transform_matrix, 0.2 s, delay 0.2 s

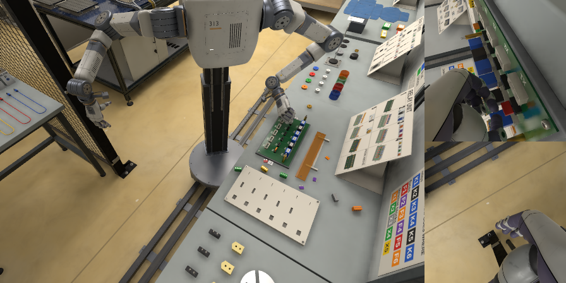R 62 -582 102, -66 24 -71, 67 -24 -71, 96, tips 15 -12 123, 21 106 124, 4 106 125, -13 107 122, -28 104 102. L 230 353 48, 48 72 -50, -83 55 0, 0, tips 18 -35 106, 19 -53 108, 6 -44 74, -10 -41 66, -22 -39 60. Base. Camera 984 -191 910, -62 9 -78, 17 99 -2
right matrix: 0.342 0.667 -0.662 0.062 0.940 -0.241 0.243 -0.582 0.003 -0.705 -0.709 0.102; gripper: 0.096; thumb: 0.015 -0.012 0.123; index: 0.021 0.106 0.124; middle: 0.004 0.106 0.125; ring: -0.013 0.107 0.122; little: -0.028 0.104 0.102
left matrix: -0.276 -0.834 0.477 0.230 -0.418 0.551 0.722 0.353 -0.866 0.001 -0.501 0.048; gripper: 0.000; thumb: 0.018 -0.035 0.106; index: 0.019 -0.053 0.108; middle: 0.006 -0.044 0.074; ring: -0.010 -0.041 0.066; little: -0.022 -0.039 0.060
base: 0.000 0.000 0.000

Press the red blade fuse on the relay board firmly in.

right matrix: 0.342 0.667 -0.662 0.062 0.940 -0.241 0.243 -0.582 0.003 -0.705 -0.709 0.101
left matrix: -0.277 -0.834 0.477 0.228 -0.417 0.551 0.722 0.354 -0.866 0.001 -0.501 0.045; thumb: 0.018 -0.040 0.106; index: 0.019 -0.051 0.108; middle: 0.006 -0.043 0.073
